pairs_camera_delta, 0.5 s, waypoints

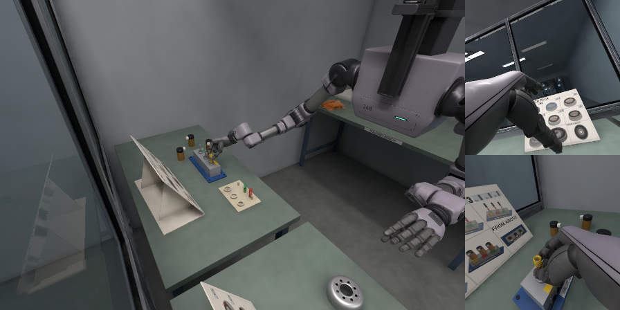R -113 9 1239, -44 90 -5, -78 -35 53, 9, tips 15 32 124, 21 56 126, 5 54 125, -12 43 56, -28 40 51. L 406 215 601, -79 59 14, 41 36 84, 96, tips 15 12 123, 26 -105 124, 5 -106 125, -16 -106 122, -40 -102 103. Base. Camera 786, 0 -84 -54

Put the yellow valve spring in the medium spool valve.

R: position x=+0 y=+10 z=+6 rotation rx=+0.0 ry=-0.1 rz=+0.0 grip=-9 thumb thumb_x=+1 thumb_y=+12 thumb_z=-3 index index_x=-1 index_y=-7 index_z=-2 middle middle_x=+0 middle_y=-5 middle_z=-2 ring ring_x=+0 ring_y=-1 ring_z=+1 little little_x=+0 little_y=+0 little_z=+0 | L: position x=+0 y=-1 z=-1 | base forward=+0 left=+0 turn_left=+0.0
